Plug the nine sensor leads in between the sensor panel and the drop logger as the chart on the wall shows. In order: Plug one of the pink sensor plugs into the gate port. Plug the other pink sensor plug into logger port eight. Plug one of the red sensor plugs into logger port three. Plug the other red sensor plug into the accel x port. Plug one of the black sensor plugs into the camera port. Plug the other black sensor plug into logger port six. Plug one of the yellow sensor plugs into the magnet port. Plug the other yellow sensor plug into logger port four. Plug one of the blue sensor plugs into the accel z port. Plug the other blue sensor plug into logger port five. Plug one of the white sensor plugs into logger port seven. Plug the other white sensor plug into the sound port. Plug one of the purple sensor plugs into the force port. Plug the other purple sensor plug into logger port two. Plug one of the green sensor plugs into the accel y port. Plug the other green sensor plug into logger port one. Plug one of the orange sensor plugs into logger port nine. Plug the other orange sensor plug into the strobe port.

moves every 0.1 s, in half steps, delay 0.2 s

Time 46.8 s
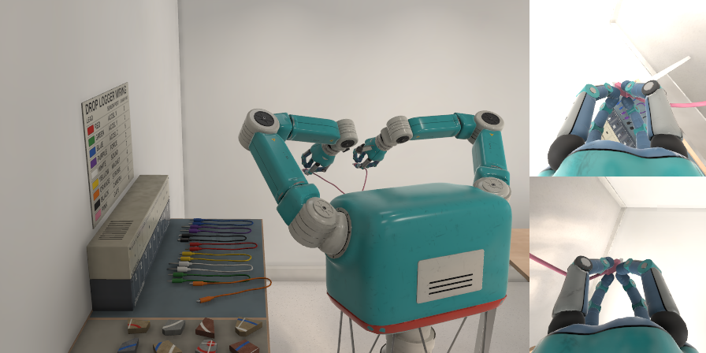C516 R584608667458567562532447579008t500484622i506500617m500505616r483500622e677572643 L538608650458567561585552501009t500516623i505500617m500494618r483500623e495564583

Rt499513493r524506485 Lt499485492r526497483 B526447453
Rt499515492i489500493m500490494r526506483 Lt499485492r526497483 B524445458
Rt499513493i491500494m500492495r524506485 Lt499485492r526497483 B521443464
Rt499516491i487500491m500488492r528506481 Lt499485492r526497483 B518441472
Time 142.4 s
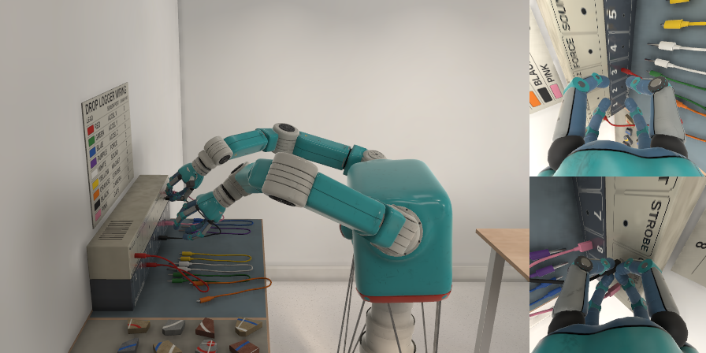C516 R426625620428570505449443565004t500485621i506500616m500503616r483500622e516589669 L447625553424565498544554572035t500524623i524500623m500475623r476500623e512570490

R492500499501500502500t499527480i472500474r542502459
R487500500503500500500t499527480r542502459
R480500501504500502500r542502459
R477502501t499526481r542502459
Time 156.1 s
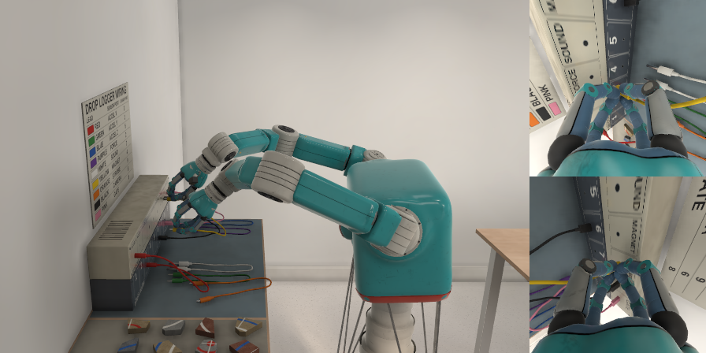C516 R430619599427569499450448570000t500490621i506500618m500502617r487500622e515589656 L439630563427568497545552573005t500512620i505500617m500494617r487500621e506573501

Rt500517489i482500487m500486488r528500479 L480568498
Rt500517488i481500486m500485487r529500478 L479540500
Rt500513492i487500492m500491493r523500485 L479522500
L480514498
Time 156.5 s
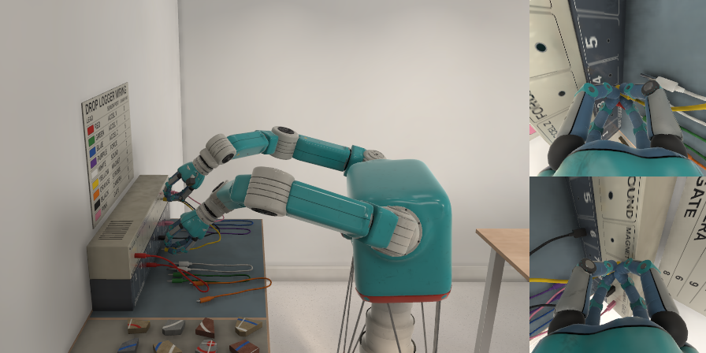C516 R429618598427568498450448569000t500490621i507500618m500502617r487500623e515589655 L435644563427568497545552572005t500512620i505500617m500494617r487500621e503580502

L487506500
hold
hold
hold
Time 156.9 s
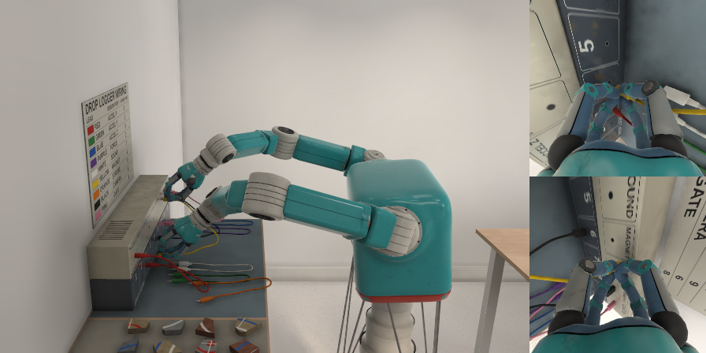C516 R429618598427568498450448570000t500489621i507500619m500503617r487500623e515589655 L431647563426568497545552572005t500512620i505500617m500494617r487500621e501584504

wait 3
L497498500501504502500
L490498501500506503500
L486498499500506503500
L487498500
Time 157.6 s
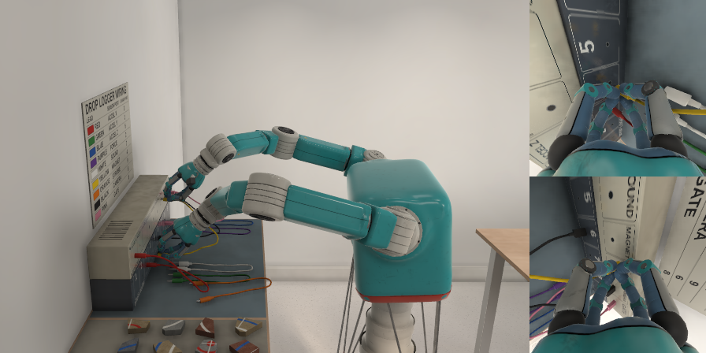C516 R430618598427568498450448570000t500489621i507500619m500503617r487500623e515589655 L430647562426567499546552572005t500512620i505500617m500494617r487500621e501584504

L489496499
L490496501
L492496499t500488492i490500493m500511492r521500486
Lt500484490i486500490m500515489r525500482
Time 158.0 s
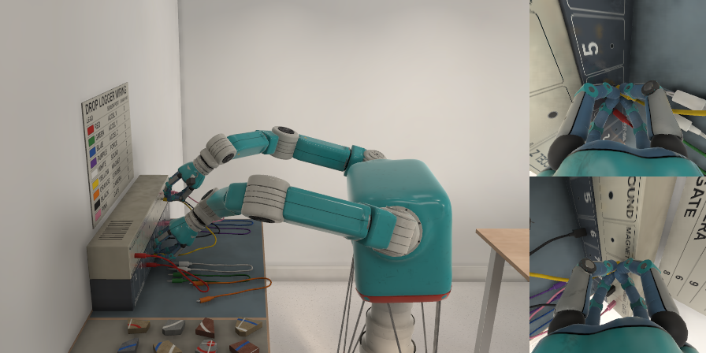C516 R430618598427568498450448570000t500489621i507500619m500503617r487500623e515589655 L427647563426567500547553571005t500512620i505500617m500494617r487500621e501585504

Lt500481487i482500486m500519485r529500477
Lt500479485i479500482m500522481r532500472
Lt500477482i476500478m500525477r535500467
Lt500475479i474500474m500527473r538500462
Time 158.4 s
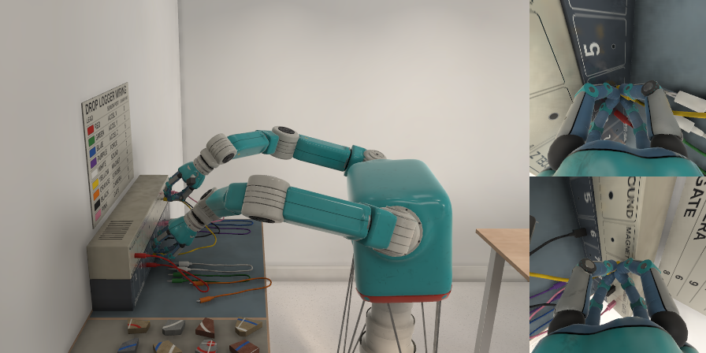C516 R430618598427568498450448570000t500489621i507500619m500503617r487500623e515589655 L427647563426567500547552571004t500511620i505500616m500494617r487500621e501585504

hold
L493496498
L486498496
L480498496
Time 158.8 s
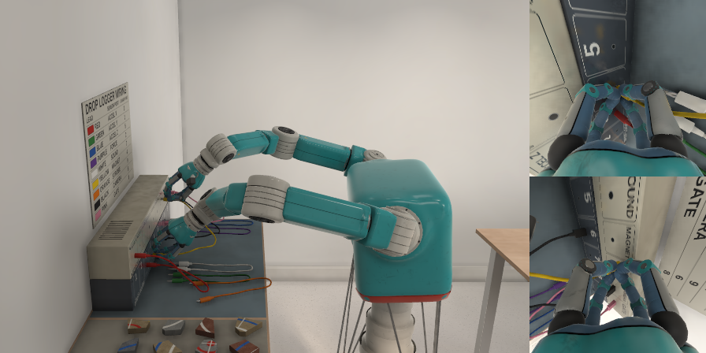C516 R430618598427568498450448570000t500489621i507500619m500503617r487500623e515589655 L427647563426567500547552571003t500511619i504500616m500495616r487500621e501585504

L478496495
L480496496
L486496496500500503500
hold
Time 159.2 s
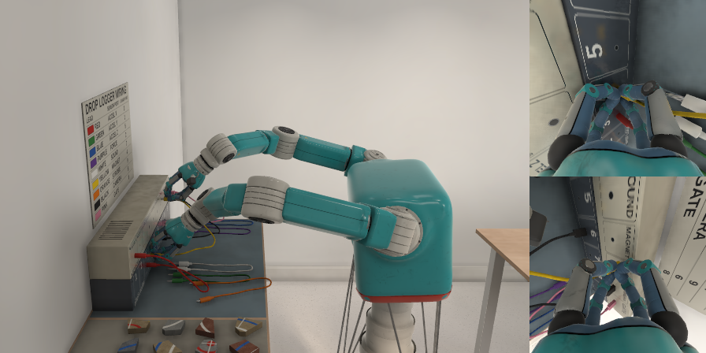C516 R430618598427568498450448570000t500489621i507500619m500503617r487500623e515589655 L425647563426567500548552571002t500510619i504500616m500495616r487500621e500586505

hold
L493496498t500487492i485500489m500516489r523500485
L499496498t500501500i499500500m500501500r501500500
L500496500t500502500i501500500m500499500r499500500e501494504
L500498500t500502500i502500500m500498500r498500500
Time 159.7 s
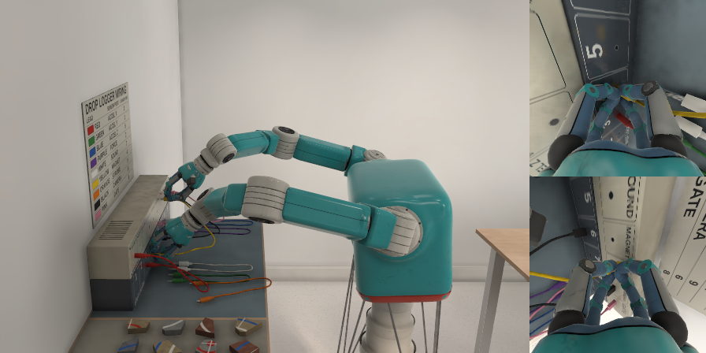C516 R430618598427568498450448570000t500489621i507500619m500503617r487500623e515589655 L425647563426567500548552571004t500511619i504500616m500494617r486500621e500586504

R510498502 L502500499t500503499i503500499m500497499r498500499
R518502503 L503498500t500506501i508500502m500492502r495500500
R528508505 L507492499t500510503i511500504m500486505r493500501
R536510506 L516484500t500512504i512500505m500482506r491500502
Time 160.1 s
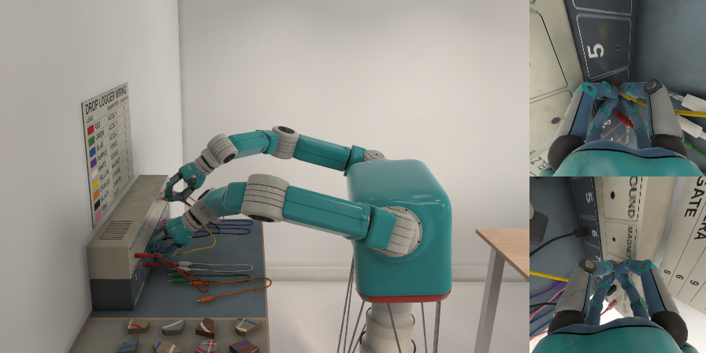C516 R431619599427568498450448570000t500489621i507500619m500503617r487500623e515589656 L425647563425566500547553571009t500514619i508500617m500492617r483500621e501585505

R532510510 L527472501t500506503i510500505m500482506r495500502
R519512513 L540466498i507500503m500486504r498500501
R498514510 L552470484m500497501
R482516500 L562478471t500499500i503500501m500503500
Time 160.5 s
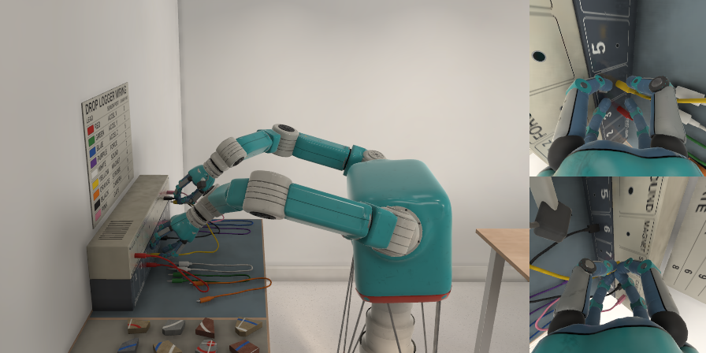C516 R437622601427568498450448570000t500489621i507500619m500503617r487500623e515589663 L431642563425566500547553571039t500525623i521500622m500472624r475500623e502581502

R473512468 L562484465m500505499
R474506441 L555486463
R484502450t500515491i484500489m500488491r525500483 L541490471i501500500
R495498478t500518488i480500485m500484486r529500478 L525492484
